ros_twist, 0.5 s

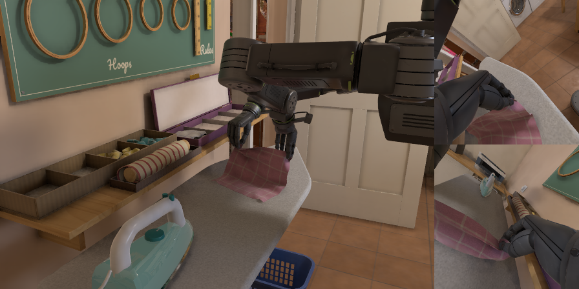R 568 -148 988, -1 27 -96, 31 92 25, 0, tips 15 37 103, 18 47 105, 4 39 105, -11 38 102, -23 41 91. L 392 -136 986, -2 10 -99, -12 99 10, 0, tips 12 -37 104, 18 -43 106, 3 -41 106, -11 -38 103, -23 -40 92. Base. Camera 37 911 1366, 48 -82 -30, -87 -50 0

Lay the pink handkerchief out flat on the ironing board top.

right_twist: {linear: {x: 0.009, y: 0.027, z: -0.027}, angular: {x: -0.16, y: 0.06, z: -0.10}}
right_gripper: {position: 0.000}
right_thumb: {thumb_x: 0.000, thumb_y: 0.000, thumb_z: 0.000}
right_index: {index_x: 0.000, index_y: 0.000, index_z: 0.000}
right_middle: {middle_x: 0.000, middle_y: 0.000, middle_z: 0.000}
right_ring: {ring_x: 0.000, ring_y: 0.000, ring_z: 0.000}
right_little: {little_x: 0.000, little_y: 0.000, little_z: 0.000}
left_twist: {linear: {x: 0.010, y: 0.059, z: -0.027}, angular: {x: -0.13, y: -0.01, z: -0.05}}
left_gripper: {position: 0.000}
left_thumb: {thumb_x: 0.000, thumb_y: 0.000, thumb_z: 0.000}
left_index: {index_x: 0.000, index_y: 0.000, index_z: 0.000}
left_middle: {middle_x: 0.000, middle_y: 0.000, middle_z: 0.000}
left_ring: {ring_x: 0.000, ring_y: 0.000, ring_z: 0.000}
left_little: {little_x: 0.000, little_y: 0.000, little_z: 0.000}
cmd_vel: {linear: {x: 0.000, y: 0.000}, angular: {z: 0.000}}
